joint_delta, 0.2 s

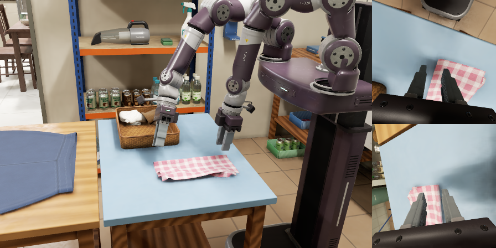R joints -16 57 21 72 -105 -21 -53, 569 32 871, 28 43 -86, 5 -90 -44, 33. L joints -28 14 70 85 -19 3 55, 343 42 851, 13 -6 -99, -12 99 -7, 31. Torso joints 772. Base. Camera 756 1064 1398, -24 -89 -40, -97 25 3

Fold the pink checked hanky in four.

R465461562484576590433500 L488366715350394555577500 B500500500
